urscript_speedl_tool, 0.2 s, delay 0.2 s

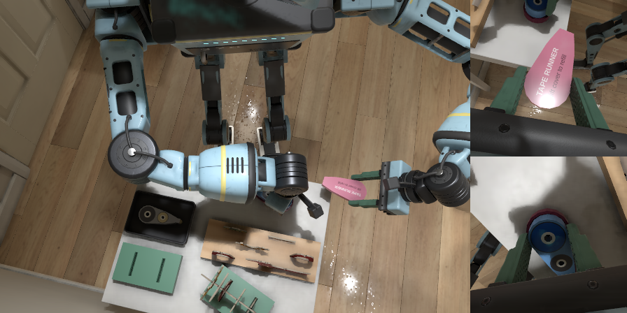R 81 1009 242, 0 100 0, -54 0 -84, 44. L 250 958 249, -69 71 13, 19 0 98, 52. Base. Camera 1819, -4 94 33, 100 4 0

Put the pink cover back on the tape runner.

speedl(in_tool([0.000, -0.001, 0.014, 0.00, 0.00, 0.00]), a=5) # right
rq_move(167) # right
speedl(in_tool([0.000, 0.000, 0.000, 0.00, 0.00, 0.00]), a=5) # left
rq_move(157) # left
set_base([0.000, 0.000, 0.00])
